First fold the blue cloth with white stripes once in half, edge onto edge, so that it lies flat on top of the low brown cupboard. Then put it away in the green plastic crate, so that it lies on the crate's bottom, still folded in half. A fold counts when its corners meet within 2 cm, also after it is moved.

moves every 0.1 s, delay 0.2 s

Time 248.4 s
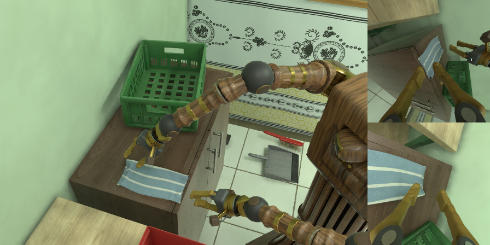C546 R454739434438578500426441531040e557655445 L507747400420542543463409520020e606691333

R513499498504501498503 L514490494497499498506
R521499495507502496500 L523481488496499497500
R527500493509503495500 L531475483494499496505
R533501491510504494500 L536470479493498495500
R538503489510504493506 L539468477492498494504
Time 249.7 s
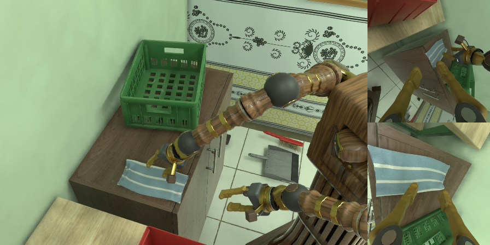C546 R476742426450584520420446525049e569652429 L530727386424557531451419531035e618652325

Re478512522
R502499500e478513523
R507500498500500501504e482512518 L506495498498500499505
R521502494e492508506 L518484490496499497500
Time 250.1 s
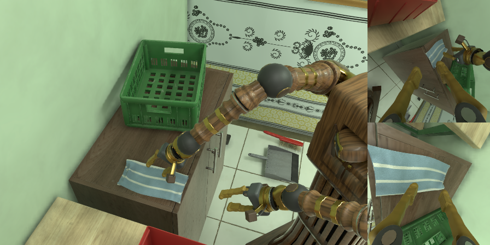C546 R476742427450584520420446525049e565649437 L530727386424558531451419532035e618652325

R534505489500499501509 L529473481494498495508
R544508486500499502500 L536467475492498494500
R541508487500499503500 L533470477493498495500
R528507492e501509491 L521480485
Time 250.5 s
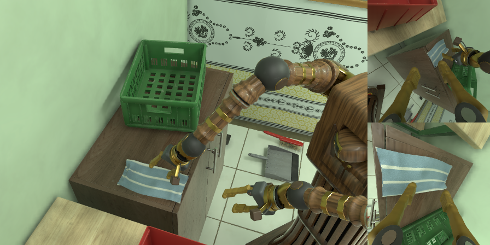C546 R482743424449584520420445525059e569645435 L536721381426562527448422535044e626638328

Re484510511 L510492494498499498500
Re472510525
Re469512529
R502499501500500500500e468515531
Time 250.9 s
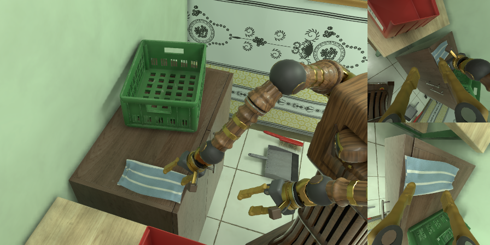C546 R491745421447582520421443525059e572644432 L542715376428565523445426538044e633630330

R504500500500500500506e471517529 L504498499499500500504
R511504498500500502500e482517512 L512489493497499498500
R519511495500499504512e495516491 L520480486495498496506
R521517494500498507500e503520475 L523477484495498496500
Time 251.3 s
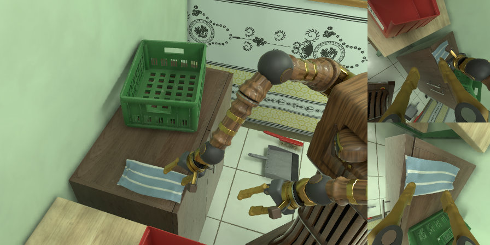C546 R491746421447582520421444525065e565643443 L543715376428566523444427539047e634628332

R517522496500498508503e504526469 L520481486496498497500
R509528499500499506500 L511490492498499498500
R505529500500500504500
R503526501
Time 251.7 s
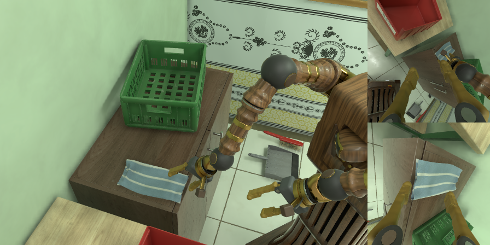C546 R497752419441578520425438523076e569647432 L549707371431570517441431542050e643617340

R502521502
R501516502
R500511502
R501506502
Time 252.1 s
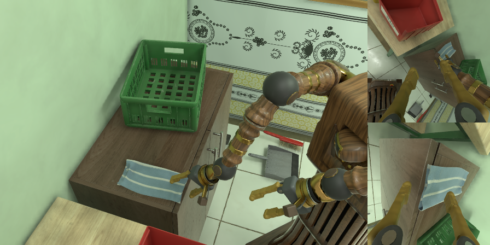C546 R497761419439577520427436524076e569654428 L550707370431570517440431542050e644617341

R502502502
hold
hold
hold
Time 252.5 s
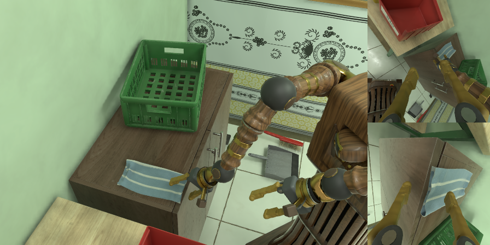C546 R496764420439577520427436524076e568655428 L550707370431571517440432542050e644617341

hold
L502500501
L503501501
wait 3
R502505501
R501510502
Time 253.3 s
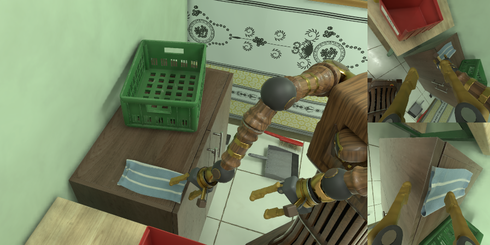C546 R496764420439577520427436524076e568655428 L550707370431570517440432542050e643617340

R501512502
R501511502
R502508501
R503504501
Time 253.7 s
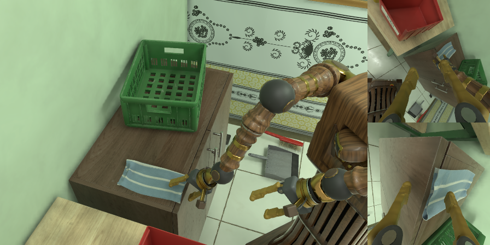C546 R495767420439577520427436524076e567659427 L550707370431571517440432542050e643617340

R506501500e488513508
R510501499e488510510
R513501499e488509510
R515501498e490509508
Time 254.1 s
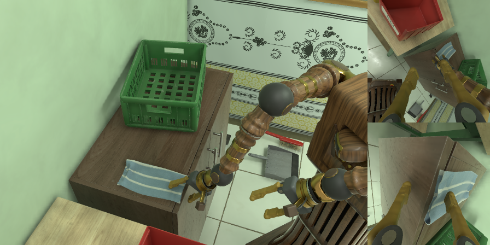C546 R496768420439577520427436524076e567659427 L550707370431570517440432542050e643617340

R516500498e490510507
R516500497e491510506
R515500497e491509506
R513500498500500500497e490510507
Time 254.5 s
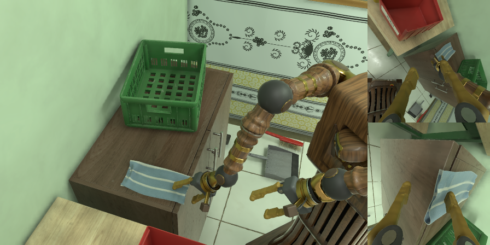C546 R500768418439576520427436524076e567658428 L550707370431571517440432542050e644617341

R509497499500500502500e490510507
R504495501501500504486e491512505
R499493503502500506500e493513502
R496494504503500508484e493516500
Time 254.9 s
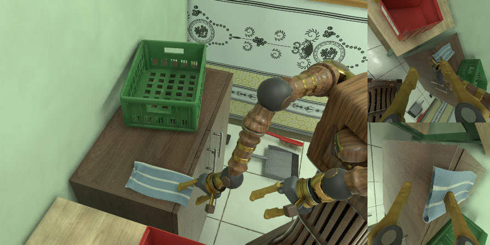C546 R503768417438576520428435523074e566657429 L550707370431570517440432542050e643617341

R492493504503500510500e493519499
R491494504503500511500e492520500
R494496503
R497497503
